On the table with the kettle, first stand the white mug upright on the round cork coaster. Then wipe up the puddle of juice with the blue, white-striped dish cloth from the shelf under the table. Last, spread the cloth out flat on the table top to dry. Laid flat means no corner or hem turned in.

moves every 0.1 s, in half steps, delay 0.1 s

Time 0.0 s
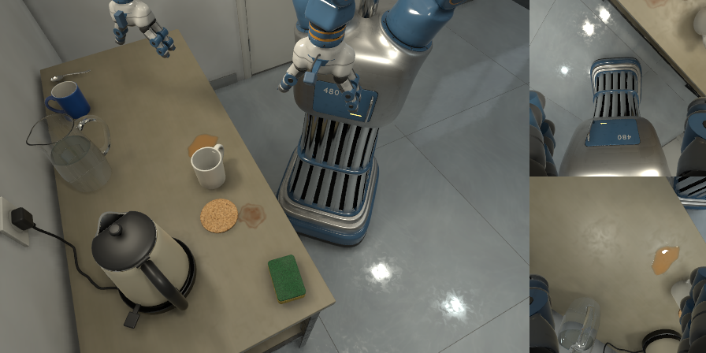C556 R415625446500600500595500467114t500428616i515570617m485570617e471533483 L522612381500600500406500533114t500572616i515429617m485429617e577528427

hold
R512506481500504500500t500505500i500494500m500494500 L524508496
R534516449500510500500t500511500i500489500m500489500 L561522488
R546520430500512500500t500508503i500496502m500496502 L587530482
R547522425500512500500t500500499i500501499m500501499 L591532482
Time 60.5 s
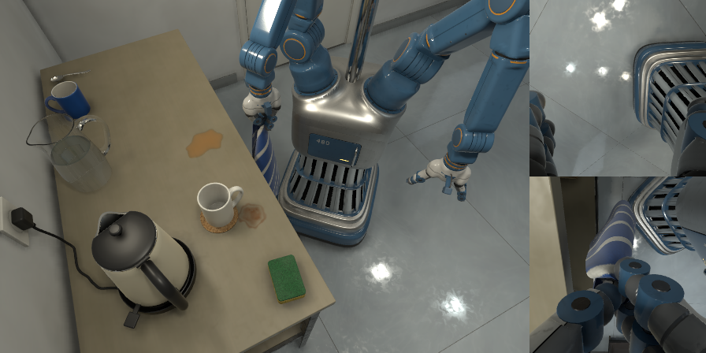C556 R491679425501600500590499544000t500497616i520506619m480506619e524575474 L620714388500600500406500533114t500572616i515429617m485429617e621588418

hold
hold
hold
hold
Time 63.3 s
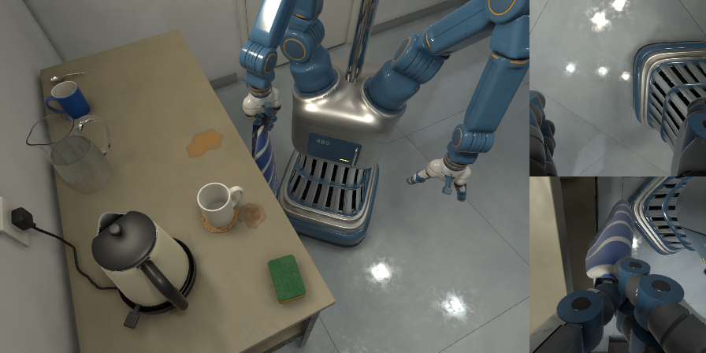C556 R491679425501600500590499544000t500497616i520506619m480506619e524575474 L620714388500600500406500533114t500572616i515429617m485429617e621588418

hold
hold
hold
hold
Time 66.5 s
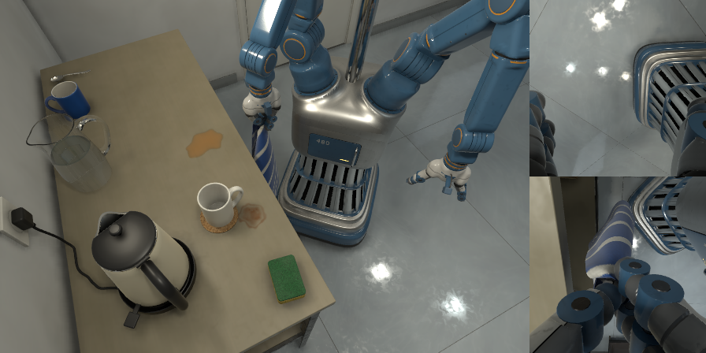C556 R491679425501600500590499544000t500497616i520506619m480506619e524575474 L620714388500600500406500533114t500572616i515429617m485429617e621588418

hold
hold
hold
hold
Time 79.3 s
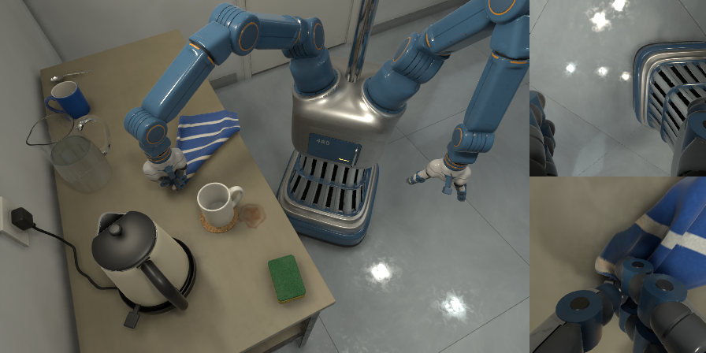C556 R428688379500600501583499556000t500497615i520507619m480507619e477612436 L620714388500600500406500533114t500572616i515429617m485429617e621588417

R479500470
R479500470
R479500472
R482500480t500505497i496495498m505495498
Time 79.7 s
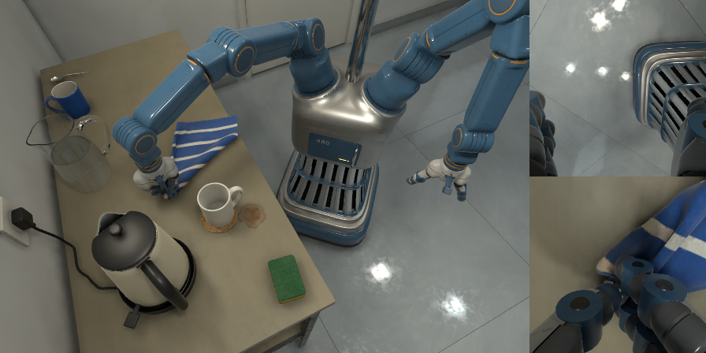C556 R424688372500600501583499556000t500497615i520507619m480507619e474624431 L620714388500600500406500533114t500572616i515429617m485429617e621588417

R487500485
R491500485
R495502490t500506496i496494497m505494497e483602488
Rt500507495i496493497m505493497e488572497
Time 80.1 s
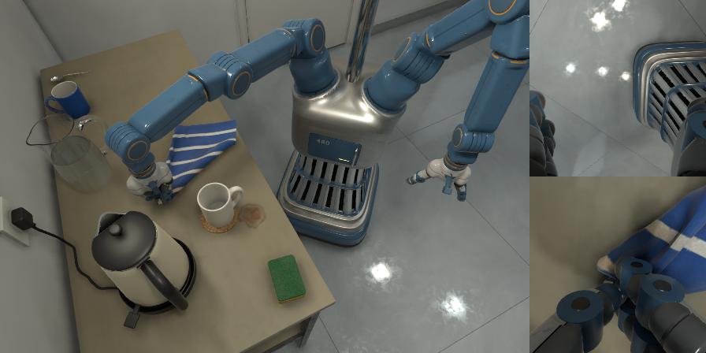C556 R421687368500600500583500556000t500497615i520507619m480507619e470639428 L620714388500600500406500533114t500572616i515429617m485429617e621588417

Rt500509494i496492496m505492496
Rt500510493i496491495m505491495
Rt500506496i496495497m505495497
Rt500505497i496496498m505496498
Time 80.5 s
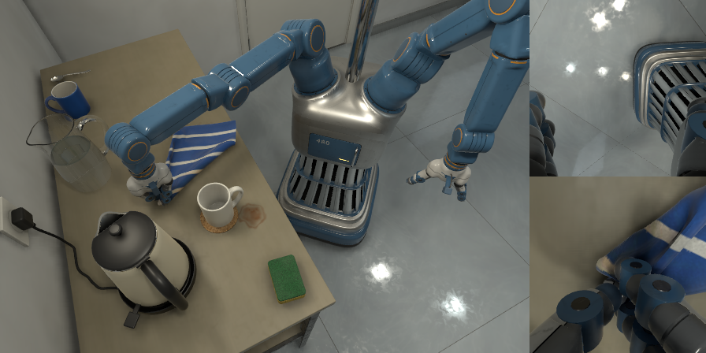C556 R421688368500600500583500556000t500497615i520506619m480507619e469648427 L620714388500600500406500533114t500572616i515429617m485429617e621588417

hold
hold
R500496500 L500496502
R500486500e502490498 L500486502e502486502
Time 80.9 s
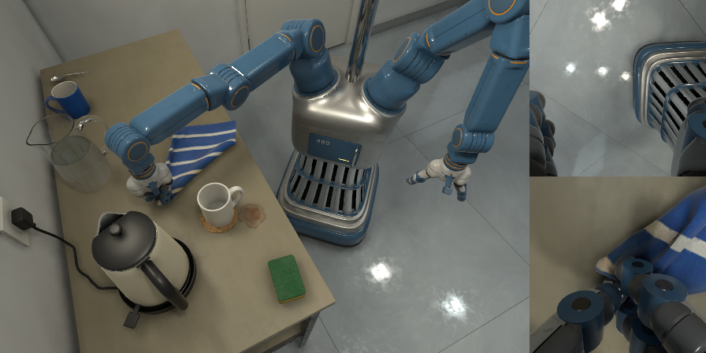C556 R421688368500600500583500556000t500497615i520507619m480507619e469648427 L620714388500600500406500533114t500572616i515429617m485429617e621588417

R500472500e500480498 L500472500e502472500
R500462500e500462500 L500462500e500462500
R500452500e502446500 L500454500e501456506
R500448500e502444500 L500450500e501454508
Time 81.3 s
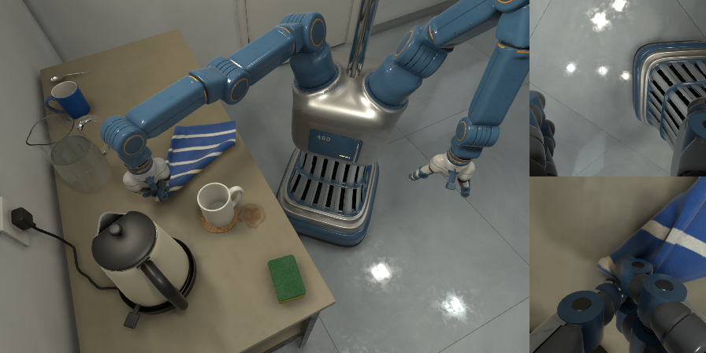C556 R421681368500600500583500556000t500497615i520507619m480507619e469643427 L620707388500600500406500533114t500572616i515429617m485429617e621582418

R500452500e500450500 L500452500e501456506
R500458500e500456500 L500458500e500458502
R500460500e500460500 L500460500e500460500
R500458500e500462500 L500460502e500460500
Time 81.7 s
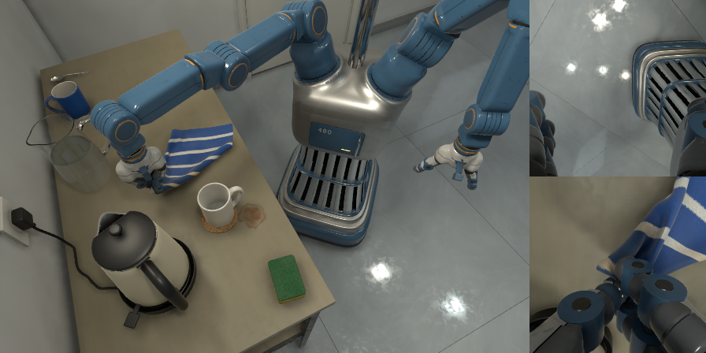C556 R421670368500600500583500556000t500497615i520507619m480507619e469631427 L620696388500600500406500533114t500572616i515429617m485429617e621572419

R498458502e500462500 L500460502e500460500
R498460502e500462500 L500460500e500460498
R500458500e500456500 L500458500e500458502
R502460500e500460500 L502460500e498460500
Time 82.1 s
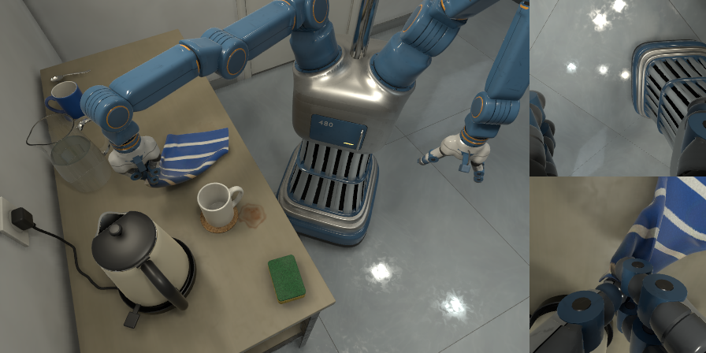C556 R421661368500600500583500556000t500497615i520507619m480507619e469622427 L620687388500600500406500533114t500572616i515429617m485429617e621563419

R500460500e500462500 L502462502e498462500
R500462500e500462500 L500462500e500462500
R500464500e498468500 L500464500e500464496
R500474500e498484498 L500474502e497468486
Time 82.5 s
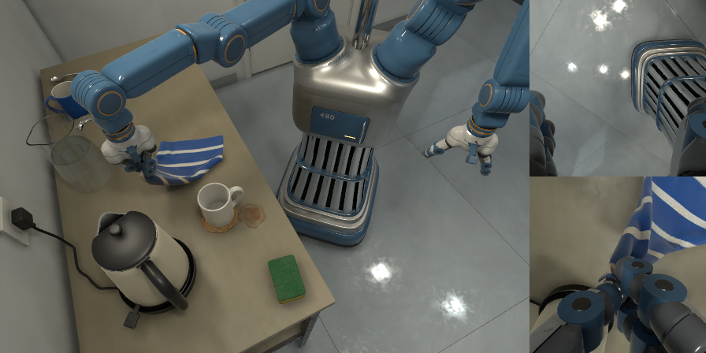C556 R421653368500600500583500556000t500497615i520507619m480507619e469613427 L620678388500600500406500533114t500572616i515429617m485429617e621554419

R500488500 L500488500
hold
hold
R500494502
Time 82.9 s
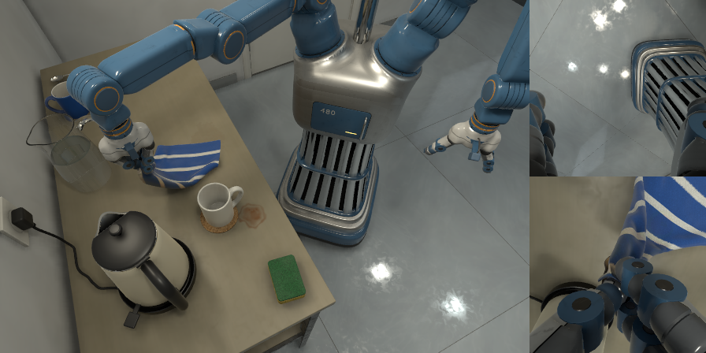C556 R421651368500600500583500556000t500497615i520507619m480507619e469611427 L620676388500600500406500533114t500572616i515429617m485429617e621550417

L500498502
hold
hold
R500488500e509458505
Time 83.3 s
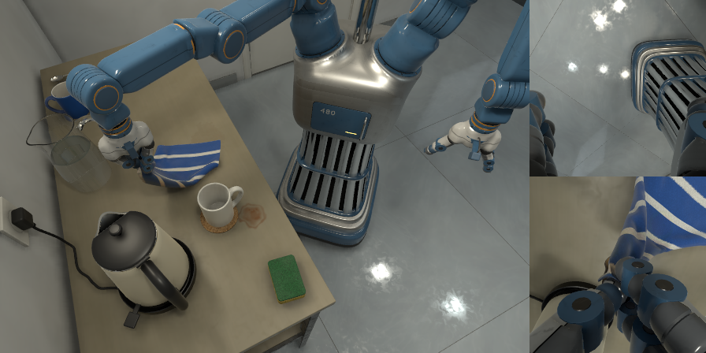C556 R421650368500600500583500556000t500497615i520507619m480507619e469610427 L620676388500600500406500533114t500572616i515429617m485429617e621550418

R507476505500502500500e515406511
R511468511500504500500t500506496i496495498m505495498e517410514
R513468511t500507495i496494497m505494497
R509468509500504500500t500505497i496495498m505496498
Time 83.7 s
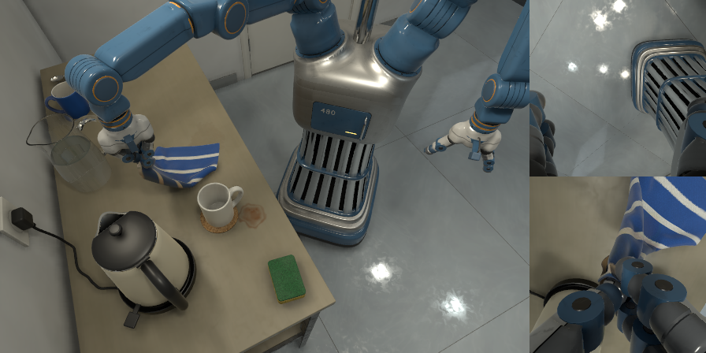C556 R422645370500600500584500554000t500497615i520507619m480507619e471596429 L620676388500600500406500533114t500572616i515429617m485429617e621550417

R507468509
R511458511500504500500
R520432518500506500500
R526410526500508500500
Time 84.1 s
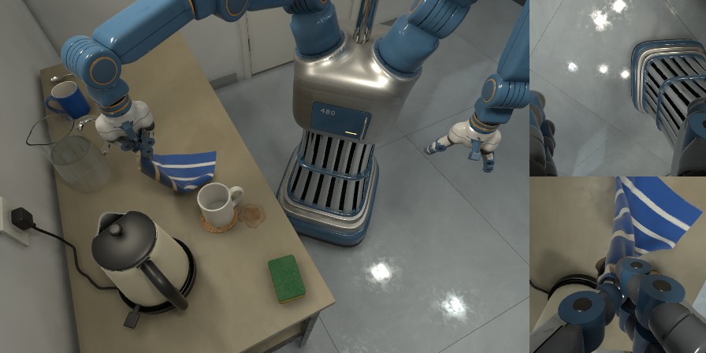C556 R425637372500600500586500552000t500497615i520507619m480507619e473587431 L620676388500600500406500533114t500572616i515429617m485429617e621550418

R529400528500510500500
R529400528500516500500m505495498
R531402527500532500500t500506496i496494497m505494497
R533404527500548500500t500507494i496493496m505492496
